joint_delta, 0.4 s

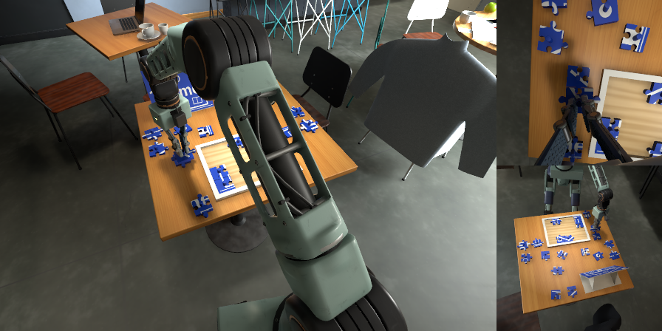R joints -19 49 8 71 -7 60 -8, 591 249 89, 0 0 -100, 59 -80 0, 11. Torso joints 280. Base. Camera -3 123 663, 65 -10 -76, -16 -99 0

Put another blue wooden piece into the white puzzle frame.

R481469401557585470846489
